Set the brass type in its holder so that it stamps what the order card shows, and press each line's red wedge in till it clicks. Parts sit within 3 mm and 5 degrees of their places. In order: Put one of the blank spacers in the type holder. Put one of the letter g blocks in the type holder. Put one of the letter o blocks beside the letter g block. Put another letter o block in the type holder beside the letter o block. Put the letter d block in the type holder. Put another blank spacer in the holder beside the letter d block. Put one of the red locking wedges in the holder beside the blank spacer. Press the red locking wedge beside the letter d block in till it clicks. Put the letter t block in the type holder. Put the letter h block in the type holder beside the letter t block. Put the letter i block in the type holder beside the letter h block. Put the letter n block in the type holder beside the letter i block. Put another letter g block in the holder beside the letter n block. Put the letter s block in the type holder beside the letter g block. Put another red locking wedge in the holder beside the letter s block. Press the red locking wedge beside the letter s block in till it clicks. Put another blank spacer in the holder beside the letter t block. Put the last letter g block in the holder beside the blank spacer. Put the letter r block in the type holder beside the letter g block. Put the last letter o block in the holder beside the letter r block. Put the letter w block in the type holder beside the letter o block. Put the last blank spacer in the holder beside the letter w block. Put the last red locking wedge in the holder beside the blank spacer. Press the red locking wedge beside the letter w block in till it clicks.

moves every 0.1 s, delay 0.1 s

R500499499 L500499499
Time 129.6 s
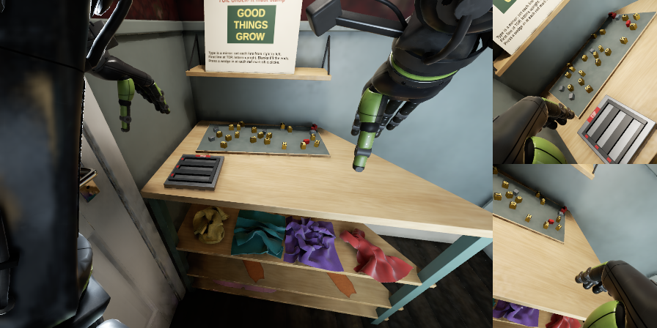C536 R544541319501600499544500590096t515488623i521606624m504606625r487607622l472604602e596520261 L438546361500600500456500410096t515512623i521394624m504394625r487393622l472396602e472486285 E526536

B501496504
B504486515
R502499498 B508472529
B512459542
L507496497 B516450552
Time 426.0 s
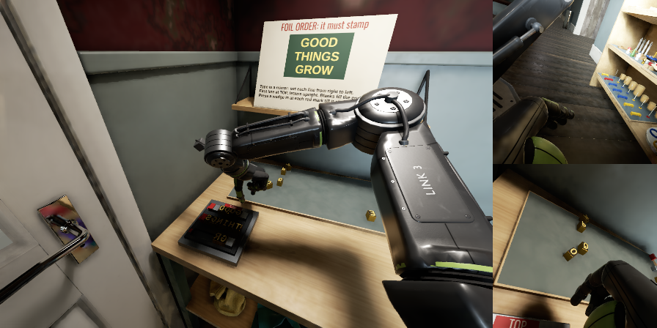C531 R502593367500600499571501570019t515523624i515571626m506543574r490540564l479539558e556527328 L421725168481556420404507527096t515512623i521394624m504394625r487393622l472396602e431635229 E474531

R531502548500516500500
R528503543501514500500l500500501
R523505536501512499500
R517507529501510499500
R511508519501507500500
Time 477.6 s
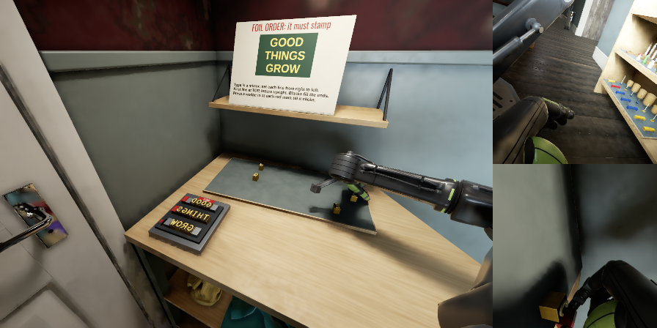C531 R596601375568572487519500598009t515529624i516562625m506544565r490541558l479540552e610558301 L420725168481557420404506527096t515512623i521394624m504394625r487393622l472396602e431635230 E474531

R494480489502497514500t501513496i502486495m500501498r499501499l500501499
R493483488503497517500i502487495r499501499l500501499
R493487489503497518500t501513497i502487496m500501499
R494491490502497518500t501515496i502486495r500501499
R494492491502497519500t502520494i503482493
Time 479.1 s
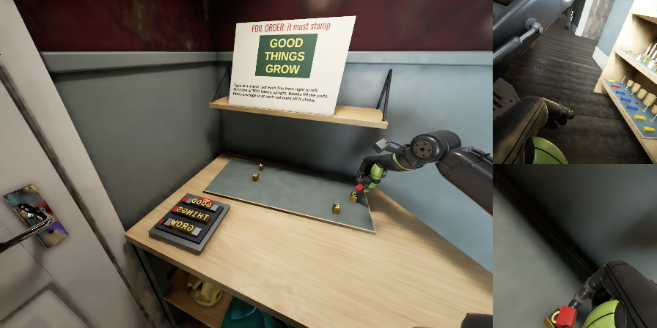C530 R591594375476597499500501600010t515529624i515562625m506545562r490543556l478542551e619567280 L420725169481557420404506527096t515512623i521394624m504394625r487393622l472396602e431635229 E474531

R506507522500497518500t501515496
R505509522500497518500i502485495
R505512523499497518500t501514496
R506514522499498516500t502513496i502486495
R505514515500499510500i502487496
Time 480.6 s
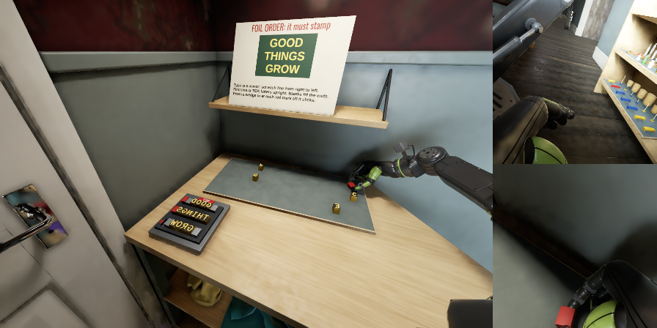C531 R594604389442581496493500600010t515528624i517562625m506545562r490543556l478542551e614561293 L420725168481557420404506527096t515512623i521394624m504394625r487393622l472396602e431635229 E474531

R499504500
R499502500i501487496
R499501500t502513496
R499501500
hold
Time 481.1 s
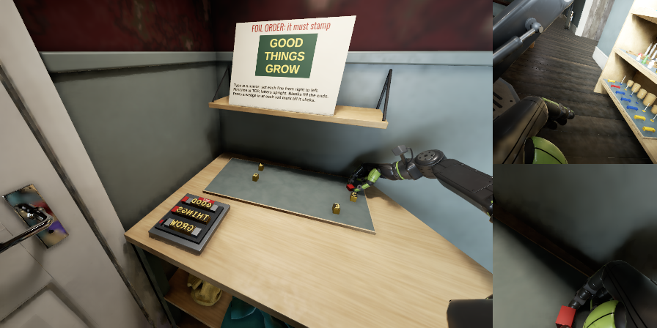C530 R594606389442581496493500600010t515529624i515562625m506545562r490543556l478542551e614561293 L420725168481557420404506527096t515512623i521394624m504394625r487393622l472396602e431635229 E474531

Rt501514496i502485495
Rt501516496i503484495
Rt501512497i502487496
R499499500t500504499i500496499
Rt500499500i499501500
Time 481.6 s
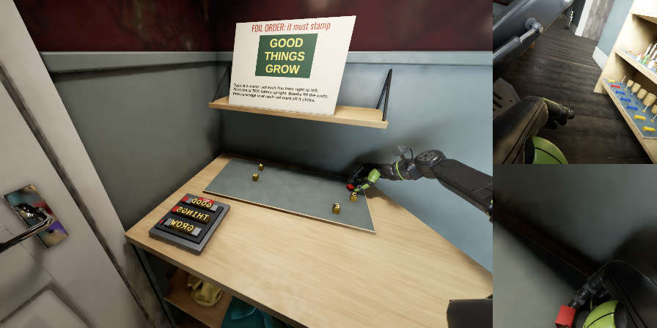C531 R594606389442581496493500600010t515528624i515562626m506545562r490543556l478542551e614561293 L420725168481557420404506527096t515512623i521394624m504394625r487393622l472396602e431635229 E474531

R498497500t500497500i500503500
R498495499t500495500i500505500
R499488499t500492500i500510500m500499505r500498504l500498504
R498480497500500499500t500495500i500508500m500499504r500499504l500499503
R492476489500499491500t500498500m500499509r500498507l501498506
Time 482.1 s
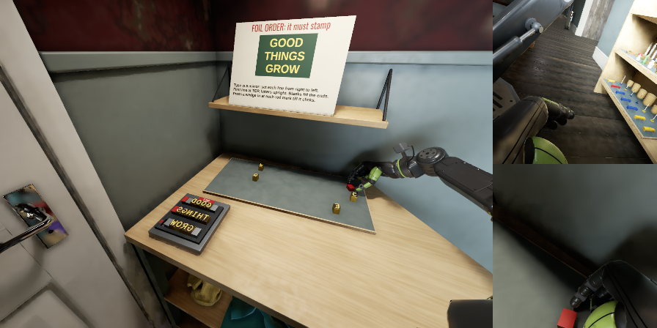C531 R594601389443582496493500600022t515521624i515572626m506544566r490541559l478540553e615561292 L420725168481557420404506527096t515512623i521394624m504394625r487393622l472396602e431635229 E474531

R486474480501499482500i500501500m500499507l501500503
R483477473502500474500t500501500m500500506r500500504l500500503
R482483471502500466500r500500502l500500502
R484490479502500460500m500501502r500500502
R488496492503500459500m500500501r500500502
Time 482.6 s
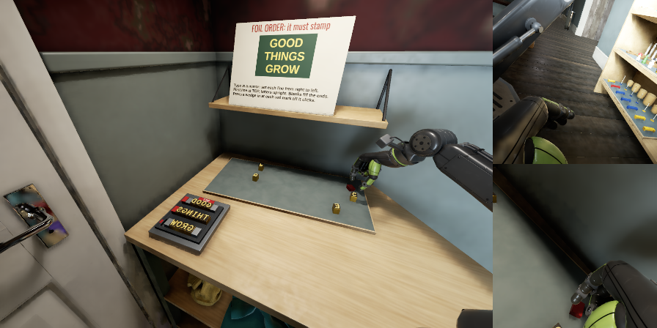C530 R588592377491600499493500600022t515521624i515573626m506544573r490540565l478540558e618564284 L420725169481557420404506527096t515512623i521394624m504394625r487393622l472396602e431635229 E474531

R492501507503500461500l501500501
R497505518502500465500r500500501
R500508523501500470500
R502510524501500475500
R502511520501499481500
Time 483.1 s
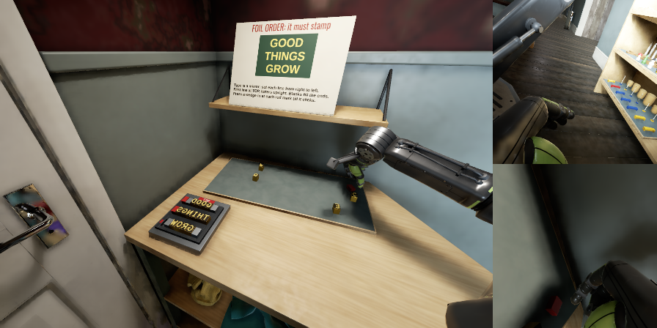C531 R590595385549587503494500600022t515521624i515573626m506543574r490540566l479540559e612558297 L420725168481557420404506527096t515512623i521394624m504394625r487393622l472396602e431635229 E474531

R501511514501499487500
R500507507501500493500
hold
R500499500
hold
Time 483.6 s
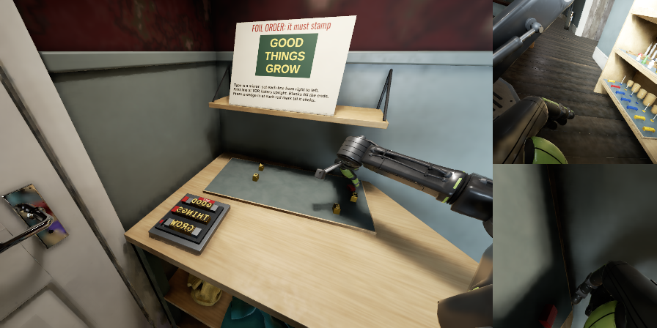C531 R591598389559580504494500600022t515521624i515573626m506543574r490540566l479540559e610558301 L420725168481557420404506527096t515512623i521394624m504394625r487393622l472396602e431635229 E474531

hold
R499505500
R500514500
R501517500
R501515499
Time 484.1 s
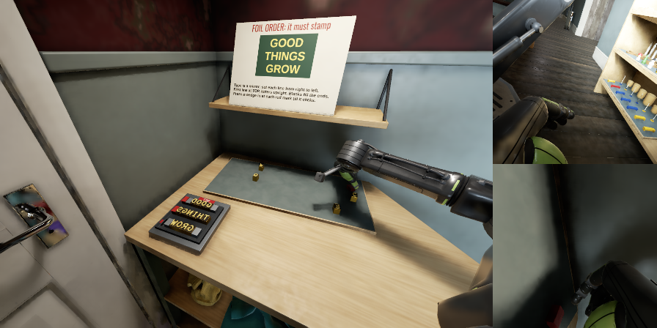C531 R591603389559581504494500600022t515521624i515573626m506543574r490540566l479540559e610558301 L420725168481557420404506527096t515512623i521394624m504394625r487393622l472396602e431635229 E474531

R500509499
hold
R499499500
R499499500
Ri500498500
Rt500511500i500489500
Rt501510499i501489498m500500499r500500499
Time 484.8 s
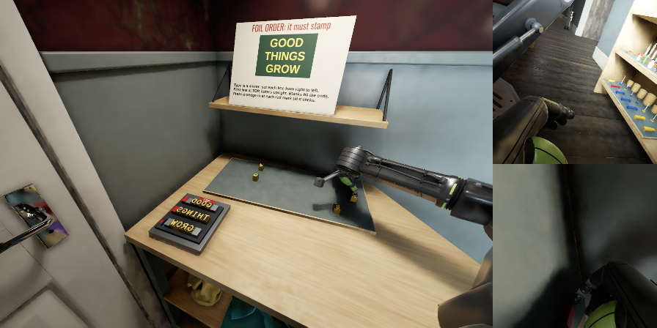C531 R592606389559581504494500600019t515523624i515570626m506543574r490540566l479540559e610559301 L420725168481557420404506527096t515512623i521394624m504394625r487393622l472396602e431635229 E474531

Rt500504500i500494499m500500501r500499500
Ri500498500r500499500
Rt501514496i502485496m500500499r500500499l500500499
Rt503528490i505472489m500500497r500500497l500500497
Rt504536484i507466482
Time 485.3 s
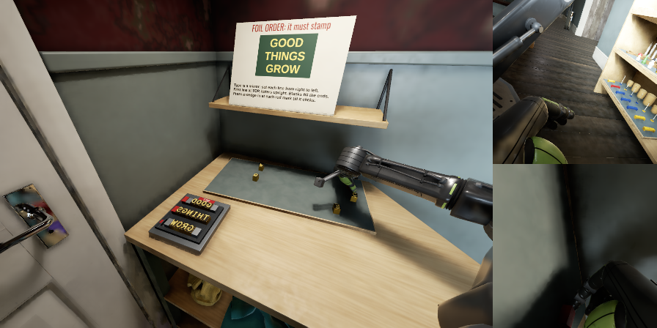C531 R592606389559581504494500600009t515529624i515562625m506543573r490540565l479540558e610559301 L420725168481557420404506527096t515512623i521394624m504394625r487393622l472396602e431635229 E474531

Rt503533486i506468484m500500497r500500497
Rt503532487i506469485m500500497r500500497l501501498
Rt503530488i506471487m500500497l501501498
Rt503527490i504474489m500500497r500500497l500501498
Rt503524492i504477491m500500497r500500497l500500498
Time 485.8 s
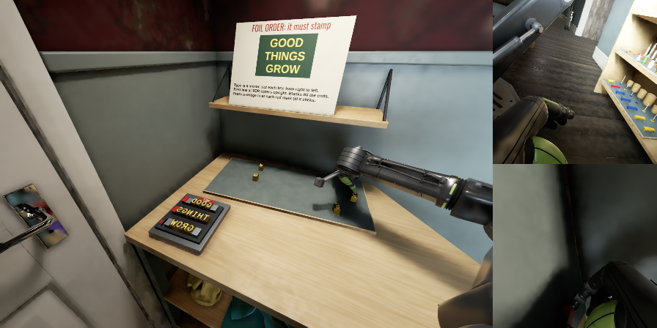C531 R592606389559581504494500600008t515530624i515562625m507544569r490540560l479541554e610559301 L420725168481557420404506527096t515512623i521394624m504394625r487393622l472396602e431635229 E474531

Rt502520493i503480492m500500497l500500498
R499493500t502517495i502482494m500500497r500501498l500501498
R499484500t502516495i502484494m500500497l500501498
R496479499499502504500t502515496i503484495r500501499
R490480497499506510500m500501498r500501499
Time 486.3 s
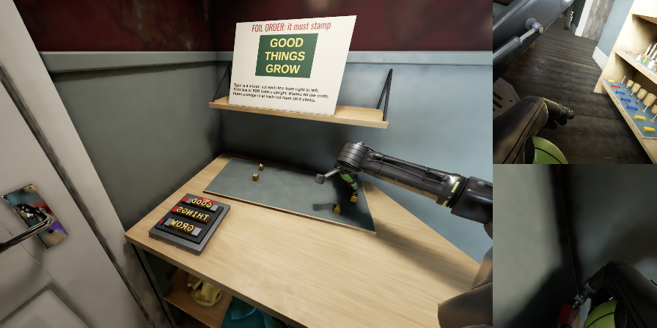C531 R591601389557582503495500600009t515529624i516562625m507544564r490541557l478542551e610558301 L420725168481557420404506527096t515512623i521394624m504394625r487393622l472396602e431635229 E474531

R486482496500509513500t502517495i503483494
R485484496500509515500
R484488496500509516500i502484494r499501499
R484491496501510516500
R484494495502510515500
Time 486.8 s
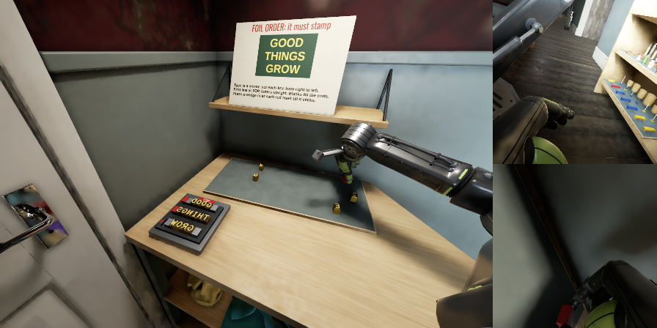C531 R582594387532595496512501599009t515529624i516562625m507545563r490542556l478542551e609557302 L420725168481557420404506527096t515512623i521394624m504394625r487393622l472396602e431635229 E474531

R484495495503509515500
R485497495503509516500
R485498495503509516500
R485499494504509515500
R484498494505509515500
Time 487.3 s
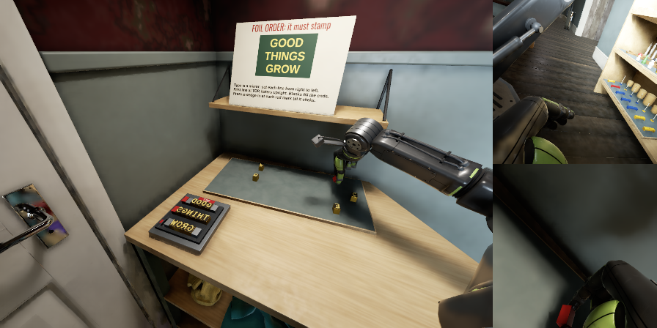C531 R573593384503600499528500596009t515529624i516562625m507545563r490542556l478542551e611557300 L420725168481557420404506527096t515512623i521394624m504394625r487393622l472396602e431635229 E474531

R484499494505510515500
R484499494505510515500
R484500494506509515500
R484501494507509515500
R484502494507509514500
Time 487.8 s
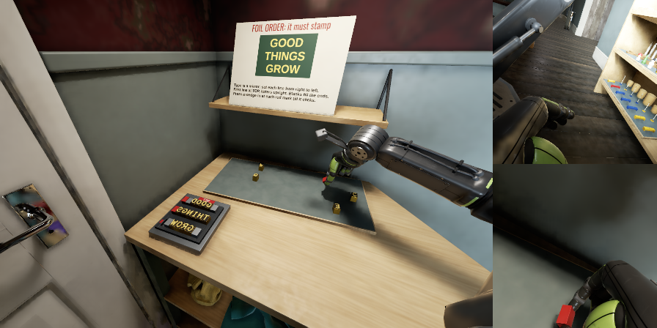C531 R564593381476596512545500589009t515529624i516562625m507545563r490542556l478542551e614559295 L420725168481557420404506527096t515512623i521394624m504394625r487393622l472396602e431635229 E474531

R484503494507509514500
R483505494508509513500e505506491
R484507494509509513500e504507491 Le501500502
R484509494509509513500t503518494i503483494r500501499e504505492
R483510494509509513500e502503494
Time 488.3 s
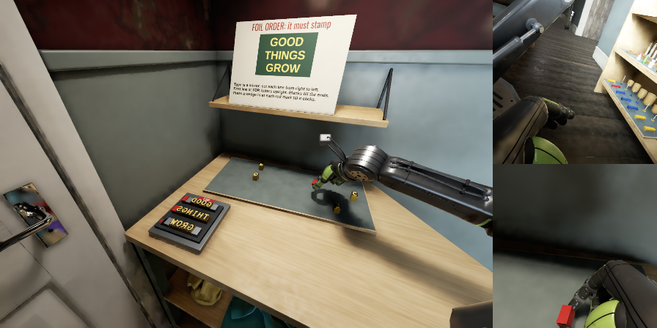C531 R555596379457585532559500580009t515529624i516562625m507545563r490542556l478542551e616561290 L420725169481557420404506527096t515512623i521394624m504394625r487393622l472396602e431635230 E474531

R486515494507507510500
R490514497505505506500t502519494i502482493
R495510499502503503500
R497504500
hold
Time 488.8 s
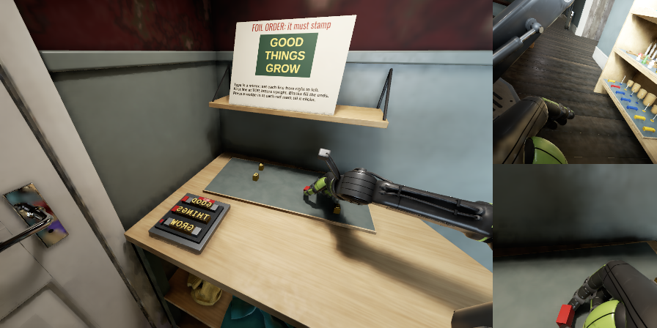C531 R551601378452577542566501575009t516529624i517562625m507545563r490543556l478542551e616561290 L420724168481557420404506527096t515512623i521394624m504394625r487393622l472396602e431635230 E474531

hold
hold
R499503500
R499507500
R500508500
R500505500
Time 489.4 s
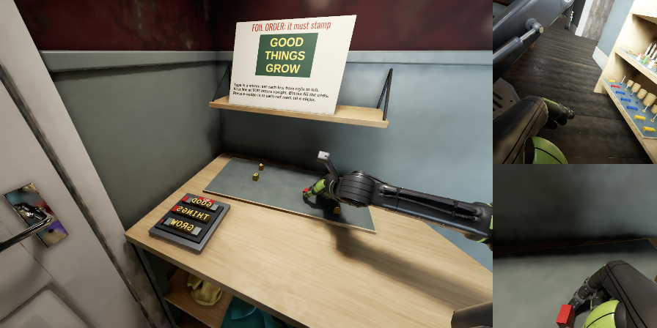C531 R551604378452577541566501575009t516529624i516562625m507545563r490543556l478542551e616561290 L420725168481557420404506527096t515512623i521394624m504394625r487393622l472396602e431635230 E474531

R499502500
R499501500
R499501500
hold
hold
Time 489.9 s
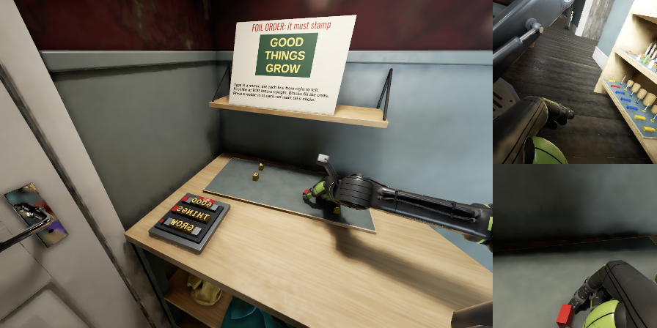C530 R551605378452577542566501575009t516529624i516562625m507545563r490543556l478542551e616561290 L420725168481557420404506527096t515512623i521394624m504394625r487393622l472396602e431635230 E474531

Rt503520494i502481493
hold
R499500501
hold
hold
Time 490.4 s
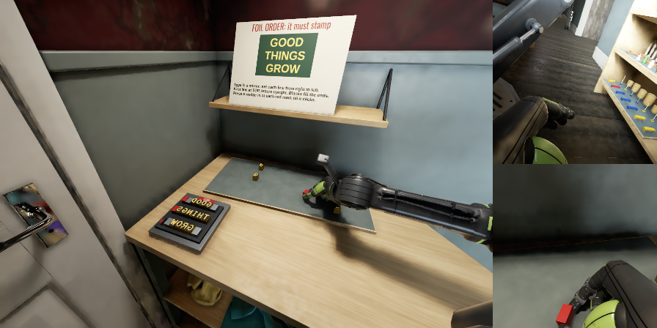C530 R551605378452577542566501575009t517529624i515562625m507545563r490543556l478542551e616561290 L420725169481557420404506527096t515512623i521394624m504394625r487393622l472396602e431635230 E474531

Rt500515496i502486496
R499499500t500505499i501495499
R499498500t500499500i500501500
R498496501t500497500i500503500
R499490501t501495500i500505500
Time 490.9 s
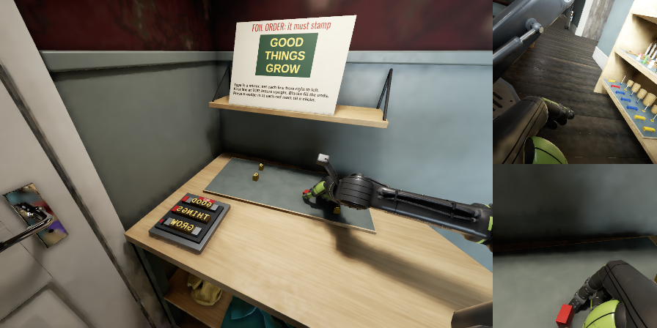C530 R551604378452577541566501575012t517527624i515564625m507545563r490543556l478542551e616561290 L420724168481557420404506527096t515512623i521394624m504394625r487393622l472396602e431635230 E474531

R499482500500500499500t499493500i500509500m500501504r500500503l500499504
R497474500496500494500t499496500i500507500m500499506r500499503l500499503
R495471501491500489500t498498500m500500506r500498507l501498506
R494478503486499484500m499500506r500499503l500499503
R493490504484499482500m499500505l500500503
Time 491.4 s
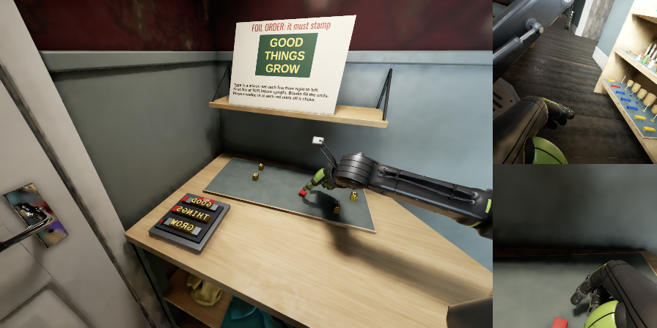C530 R550593378463588532566500575022t516521624i515572625m507544570r490541562l478540556e612558297 L420725169481557420404506527096t515512623i521394624m504394625r487393622l472396602e431635230 E474531

R493499504485500483500m500499504r500500502l500500502e477484532
R494505504488500486500m500500502e480486526
R497508503492500490500m500500502e485490517
R498511501495500494500m500500501r500500502l501500501e493498509
R499506500r500500502e496499504
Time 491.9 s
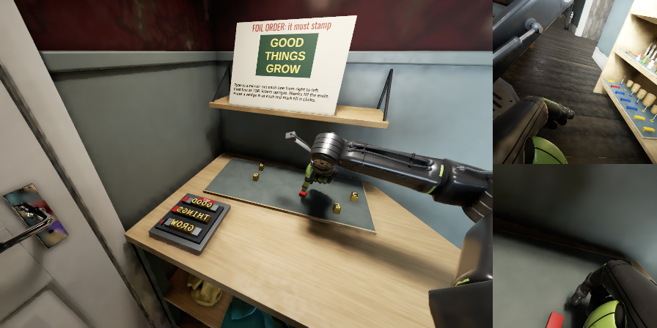C531 R549597379484598513565501576022t515521624i515572625m506544574r490541564l478539559e604553309 L420725168481557420404506527096t515512623i521394624m504394625r487393622l472396602e431635230 E474531

Re498500502
hold
Rr500499501
R499499500
hold
R499495500
R499488499
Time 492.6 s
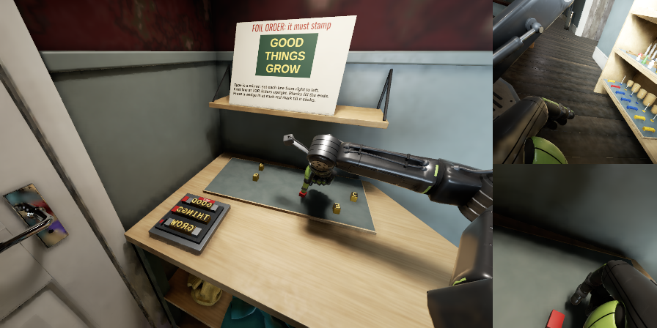C531 R549598379484598513565501576022t515521624i515572625m506544574r490540566l479540559e603553309 L420725168481557420404506527096t515512623i521394624m504394625r487393622l472396602e431635229 E474531

R496488501500498500500
R491496503500494500500
R490504504500493500500
R493509503500495500500
R497509501
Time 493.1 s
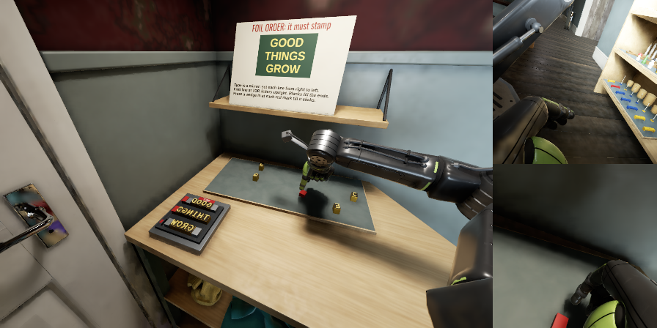C531 R546596381483598512560501580022t515521624i515572625m506544574r490540566l479540559e603553310 L420725168481556420404506527096t515512623i521394624m504394625r487393622l472396602e431635229 E474531

hold
hold
hold
hold
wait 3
R499506500500503500500
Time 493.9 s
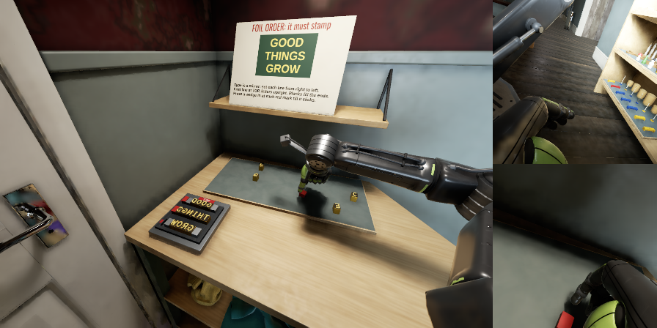C531 R546598381483598511559501581022t515521624i515572625m506544574r490540566l479540559e603553310 L420725168481557420404506527096t515512623i521394624m504394625r487393622l472396602e431635229 E474531

R499513500500505500500
R499513500
R499509500
R499504499500501500500
hold
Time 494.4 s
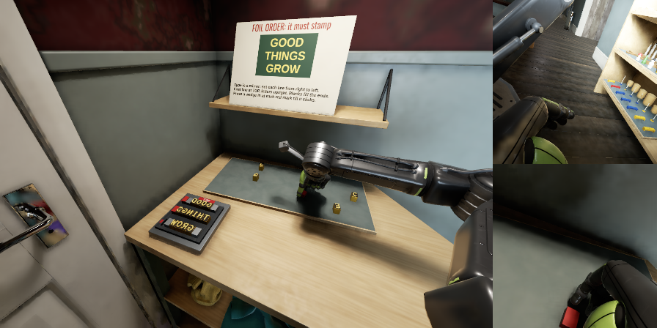C531 R546604381484598512563501578022t515521624i515572625m506544574r490540566l479540559e602554311 L420725168481557420404506527096t515512623i521394624m504394625r487393622l472396602e431635229 E474531

hold
R499499500
Rt500506500i500494500
Rt500504500i500496500
Rt501515497i501486497m500500498r500501498l500500499
Rt500504500i500495500m500500501r500501500l500500501
Rt499503500m500500501
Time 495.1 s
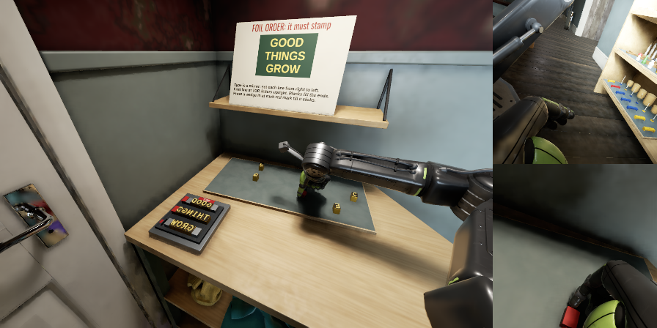C531 R546604381484598512563501578009t516530623i516564624m506544573r490540565l479540559e602554311 L420725168481557420404506527096t515512623i521394624m504394625r487393622l472396602e431635229 E474531

Rt500503499i500497499m500500501l500499500
Rm500500498r500500499l500500499
Rt500506499i500493498m500500497r500500498l500500498
hold
Rm500500498r500500498
